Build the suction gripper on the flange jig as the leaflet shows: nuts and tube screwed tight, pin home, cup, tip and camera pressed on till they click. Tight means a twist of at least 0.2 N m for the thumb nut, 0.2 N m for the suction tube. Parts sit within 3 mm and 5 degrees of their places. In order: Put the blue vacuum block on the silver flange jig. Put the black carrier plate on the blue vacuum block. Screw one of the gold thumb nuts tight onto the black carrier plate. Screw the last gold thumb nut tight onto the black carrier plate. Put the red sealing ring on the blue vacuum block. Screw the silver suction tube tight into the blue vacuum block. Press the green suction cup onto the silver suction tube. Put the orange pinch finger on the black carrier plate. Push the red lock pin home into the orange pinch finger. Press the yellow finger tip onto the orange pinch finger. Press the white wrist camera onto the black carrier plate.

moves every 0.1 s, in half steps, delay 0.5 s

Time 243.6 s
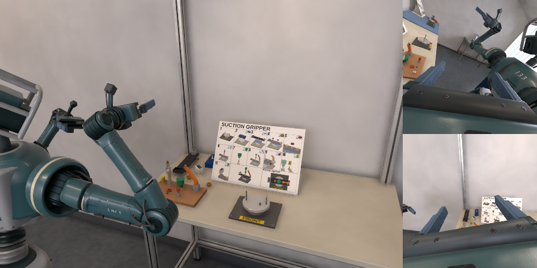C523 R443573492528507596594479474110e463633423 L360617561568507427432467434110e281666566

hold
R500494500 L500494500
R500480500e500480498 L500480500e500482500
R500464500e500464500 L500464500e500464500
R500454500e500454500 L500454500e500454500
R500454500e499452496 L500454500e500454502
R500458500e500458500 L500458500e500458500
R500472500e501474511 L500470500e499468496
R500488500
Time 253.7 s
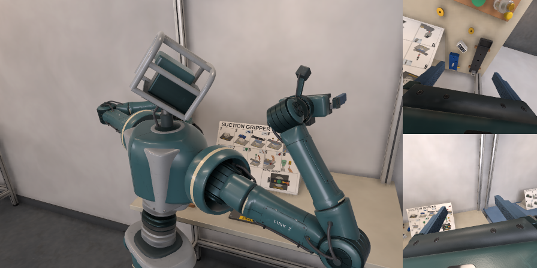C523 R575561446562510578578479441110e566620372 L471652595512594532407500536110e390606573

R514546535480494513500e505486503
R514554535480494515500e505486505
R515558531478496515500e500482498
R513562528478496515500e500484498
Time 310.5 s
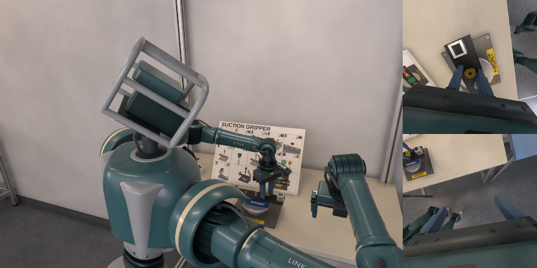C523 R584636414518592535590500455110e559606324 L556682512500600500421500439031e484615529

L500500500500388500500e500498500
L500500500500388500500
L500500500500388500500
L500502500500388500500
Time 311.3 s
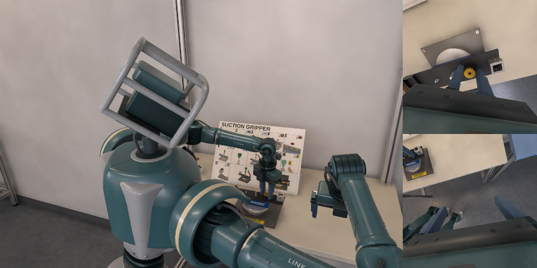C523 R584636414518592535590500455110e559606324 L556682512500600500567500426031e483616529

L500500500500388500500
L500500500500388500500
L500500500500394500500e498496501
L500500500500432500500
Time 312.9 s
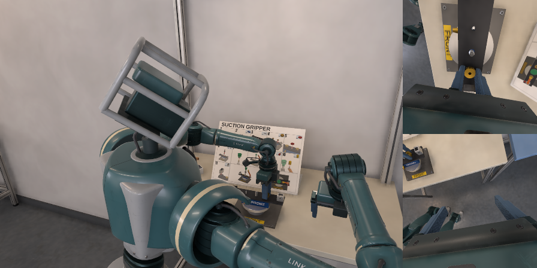C523 R584636414518592535590500455110e559606324 L555682511501600500554500584023e483617529

L500500500500612500500
L500500500500612500500
L502500500500612500500
L502500500500612500500
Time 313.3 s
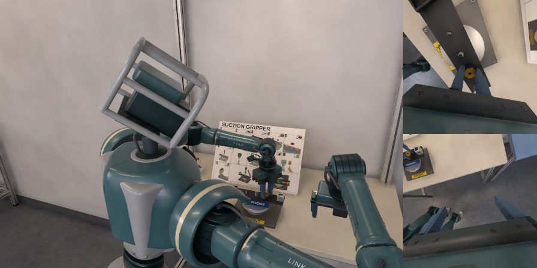C523 R584636414518592535590500455110e559606324 L555682511501600500593499536023e483617529

L500500500500612500500
L500500500500612500500
L500500500500614500500
L500500500500614500500
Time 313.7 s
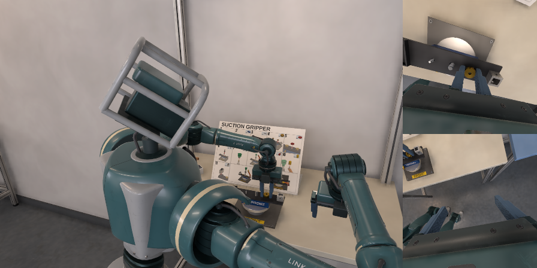C523 R584636414518592535590500455110e559606324 L555682511501600500590499457023e483616529

L502500500500612500500
L502500500500612500500
L502500500500612500500
L500500500500612500500
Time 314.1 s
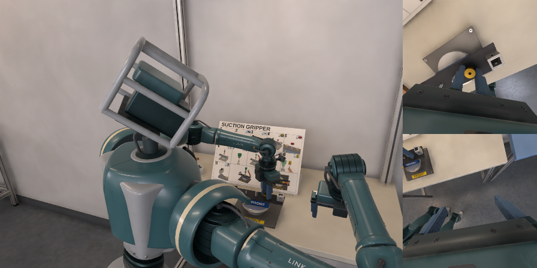C523 R584636414518592535590500455110e559606324 L555682511500600500530500405023e483616529

L500500500500612500500
L500500500500612500500
L500500500500612500500
L502500500500612500500
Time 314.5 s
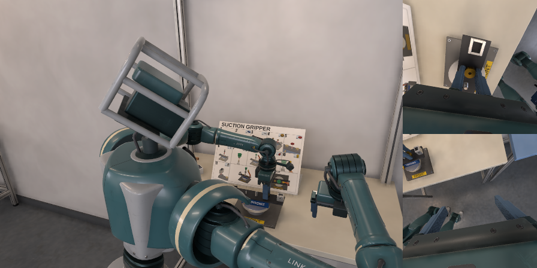C523 R584636414518592535590500455110e559606324 L555682511500600500450500414023e483616529

L502500500500612500500
L500500500500612500500
L500500500500612500500
L500500500500612500500
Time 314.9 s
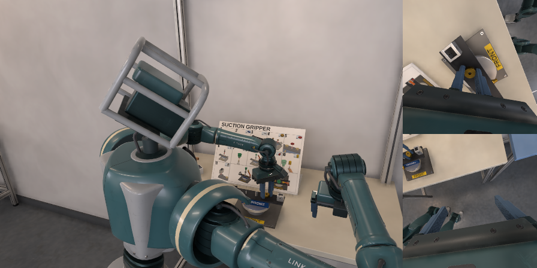C523 R584636414518592535590500455110e559606324 L555682511500600500403501478023e483615529

L500500500500612500500
L500500500500612500500
L500500500500606500500
L500500500500568500500
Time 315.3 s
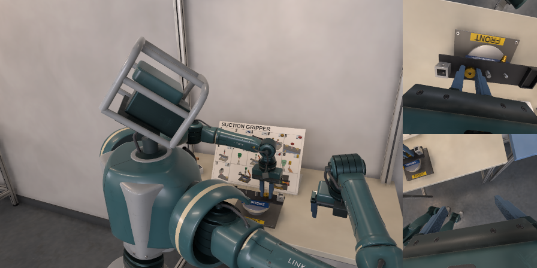C523 R584636414518592535590500455110e559606324 L555682511501600500417500556023e483615529

hold
L500500500500504500500
hold
hold
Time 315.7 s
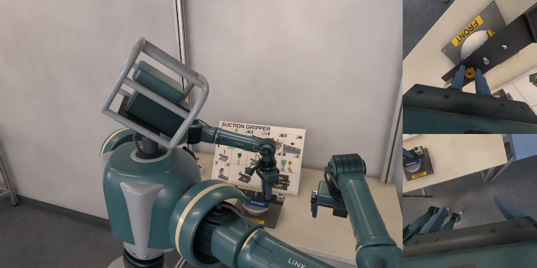C523 R584636414518592535590500455110e559606324 L555682511501600500484500599023e483615529

L500500500500500500515
L500500500500500500508
hold
hold
L500500500500492500500
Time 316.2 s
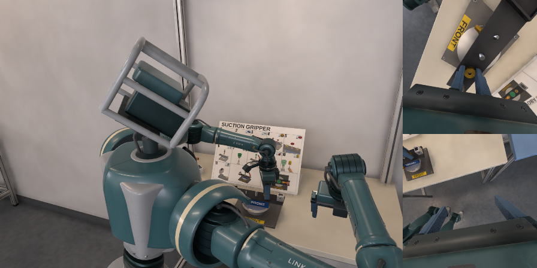C523 R584636414518592535590500455110e559606324 L555682511501600500505500600023e483615529

L500500500500454500500
L500500500500412500500e500494500
L500500500500390500500
L502498500500386500500
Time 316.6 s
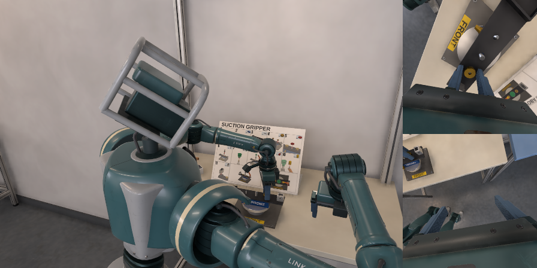C523 R584636414518592535590500455110e559606324 L555682511501600500505500600031e483615529

L500500500500386500500
L500500500500388500500
L500500500500388500500
L500500500500386500500
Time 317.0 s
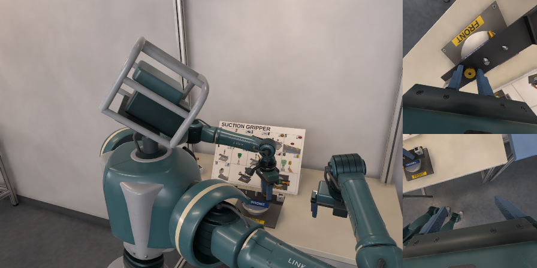C523 R584636414518592535590500455110e559606324 L555682511501600500463500593031e483614529

L500500500500386500500
L500500500500386500500
L500500500500386498500
L500500500500388498500
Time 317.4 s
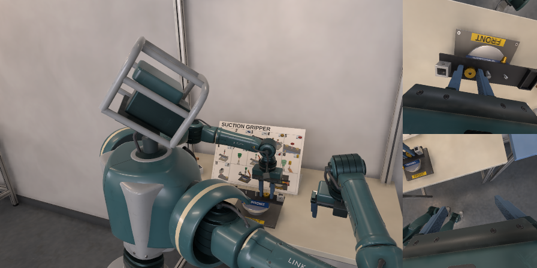C523 R584636414518592535590500455110e559606324 L556682512501600500406500535031e484614529

L500500500498388500500
L500500500498386500500e502494500
L498502500500386500500
L500500500500388500500
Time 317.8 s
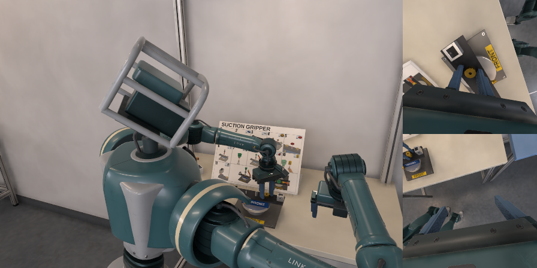C523 R584636414518592535590500455110e559606324 L556682512500600500411500454031e484615529

L500500500500386500500
L500500500500386500500
L500500500500386500500
L500500500500386500500
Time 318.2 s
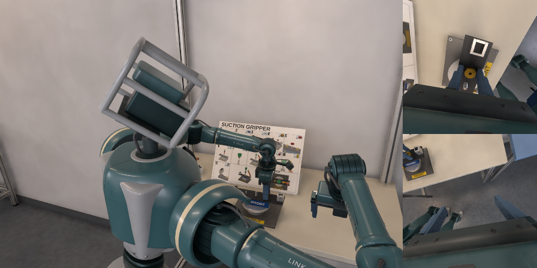C523 R584636414518592535590500455110e559606324 L556682512501600500474500403031e483615529

L500500500500386500500
L500500500500394500500
L500500500500434500500
L500500500500476500500
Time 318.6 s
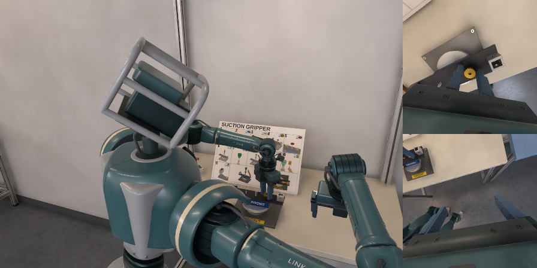C523 R584636414518592535590500455110e559606324 L555682512501600500554499416031e483615529

hold
L500500500500500500469
hold
hold
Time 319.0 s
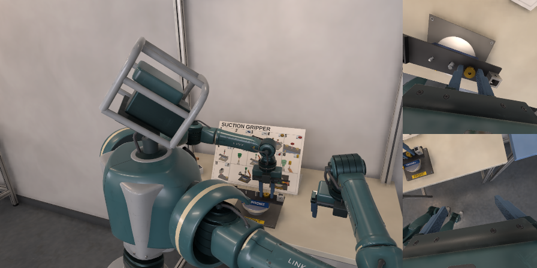C523 R584636414518592535590500455110e559606324 L556682512501600500597499478031e483616529

hold
L500500500500508500500
L500500500500546500500
L500500500500586500500
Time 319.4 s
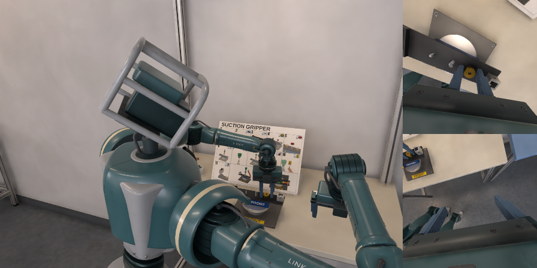C523 R584636414518592535590500455110e559606324 L555682512501600500598499482025e483616529

L500500500500606500500
L500500500500612500500
L500500500500612500500
L500500500500612500500
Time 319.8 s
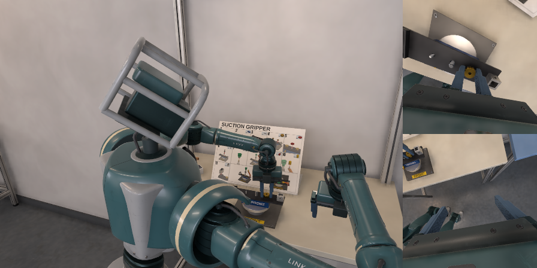C523 R584636414518592535590500455110e559606324 L555682512501600500597499476023e483616529

L500500500500612500500
L500500500500612500500
L500500500500612500500
L500500500500612500500
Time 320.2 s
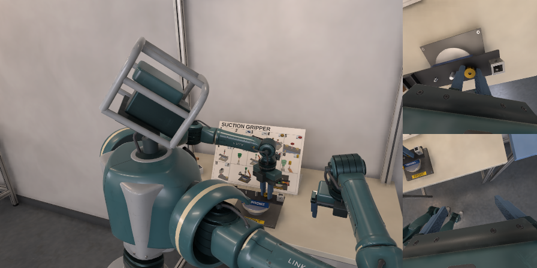C523 R584636414518592535590500455110e559606324 L555682512501600500553499415023e483616529

L500500500500612500500
L500500500500612500500
L500500500500612500500
L500500500500612500500
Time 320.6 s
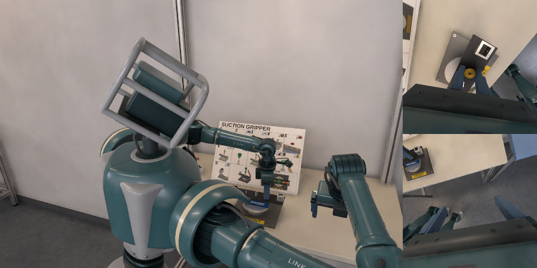C523 R584636414518592535590500455110e559606324 L555682511501600500474500403023e483616529

L500500500500612500500
L500500500500606498500
L500500500500568500500
L500500500500528500500
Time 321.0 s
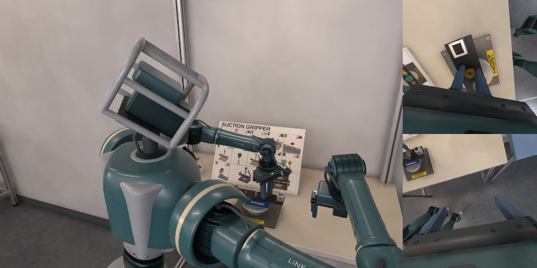C523 R584636414518592535590500455110e559606324 L555682511500600500412500453023e483615529

L500500500
hold
L500500500500506500500
L500500500500524500500
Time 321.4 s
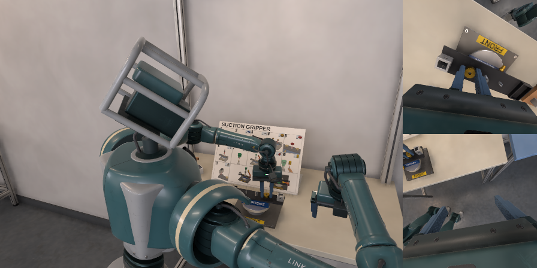C523 R584636414518592535590500455110e559606324 L555682512501600500403501525023e483615529

L500500500500538500500
L500500500500530500500
L500500500500514500500
hold
hold
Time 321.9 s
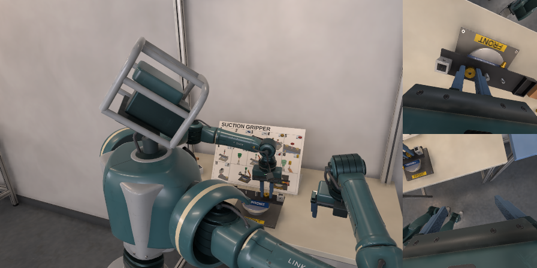C523 R584636414518592535590500455110e559606324 L555682512501600500405501530023e483615529

L500500500500504500515
L500500500500504500512
hold
hold
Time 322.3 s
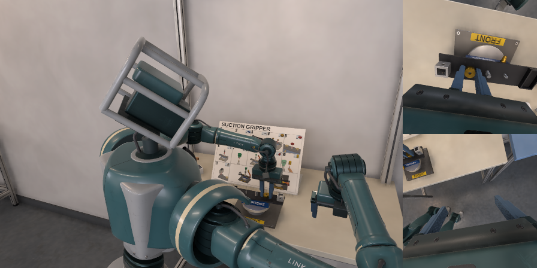C523 R584636414518592535590500455110e559606324 L555682512501600500411501546023e483615529

hold
hold
hold
hold
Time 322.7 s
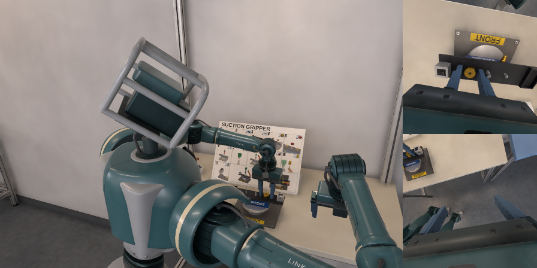C523 R584636414518592535590500455110e559606324 L555682512501600500412501548035e483615529

L500474500
L497450503500498500511
L480442520500492500500
L457454540500484500500
L435472562500474500500e434474547
L423490575500468500500e417486549
L415500581500464502500e412492545
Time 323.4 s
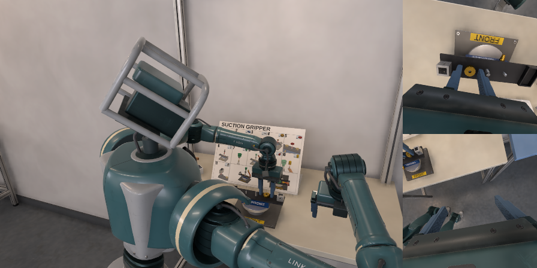C523 R584636414518592535590500455110e559606324 L556679512501600500412501548036e483614529

L415502581500460502500e408500538
L415506581500456500500e407504532
L415508581500454500500e411502525
L415512581500454502500e417498518
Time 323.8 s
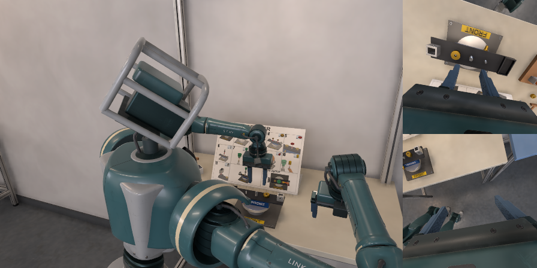C523 R584636414518592535590500456110e559607324 L545670521501600500406501535046e474608536

L415514579500452502500
L417516580500448500500
L417520580500446500500
L417524580500444500500
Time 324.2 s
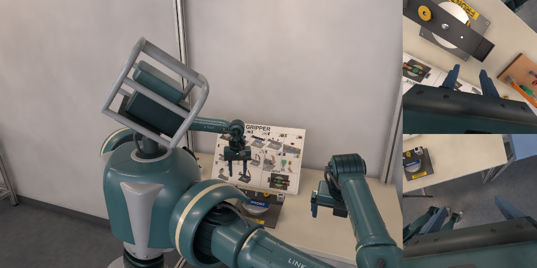C523 R584636414518592535590500455110e559606324 L527671538502600500400501505046e455608544

L417526580500444500500
L417528580500444500500
L418530578500442500500
L423530575502442500500
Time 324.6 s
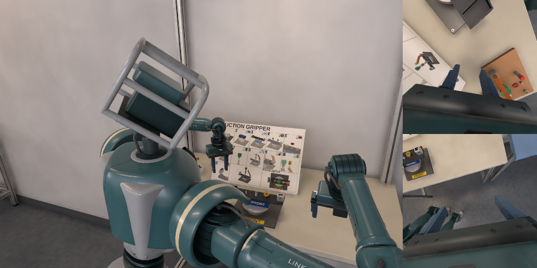C523 R584636414518592535590500455110e559607324 L511674553501600500404501474046e437608547

L426530570501446502500
L435530562500450500500
L443532553500456500500
L464536534500472500500e502502500
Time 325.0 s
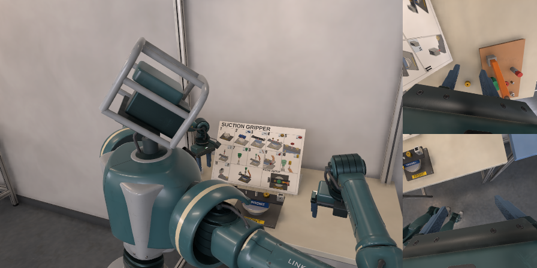C523 R584636414518592535590500455110e559607324 L491680572501600500426501433046e423610546

L483536516502488500500
L497524505502496500500
hold
hold
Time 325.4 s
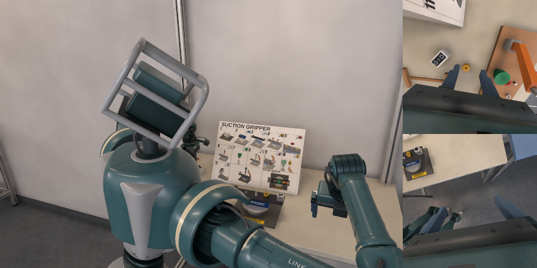C523 R584636414518592535590500455110e559607324 L476686586501600500458501409046e416612545

hold
hold
hold
hold
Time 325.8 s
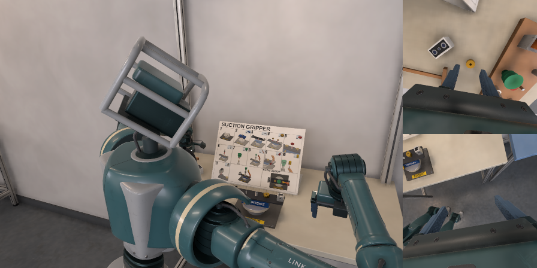C523 R584636414518592535590500455110e559606324 L472693590501600500467501406046e417613545

L500516498
L503532497498502500500
L502540499
L500538498
L500532498
L500524500
L500514502
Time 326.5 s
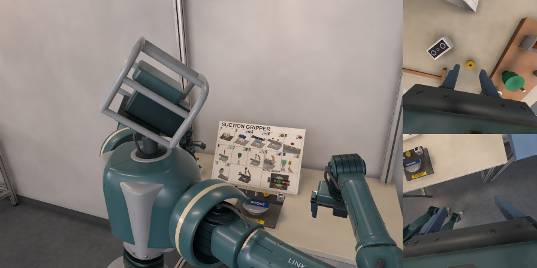C523 R584636414518592535590500455110e559606324 L472695590501600501467501406046e417613545

hold
hold
L500498498500500500460
L500498500500500500460
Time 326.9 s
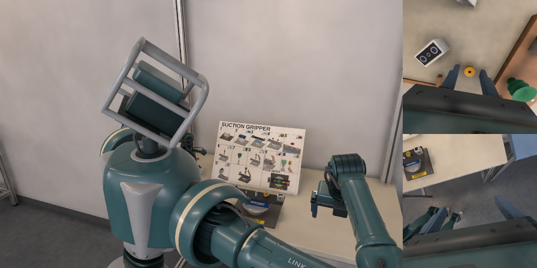C523 R584636414518592535590500455110e559606324 L473702589501600500466500406046e420616545

L500500500500500500460
L500500500500500500467
hold
hold
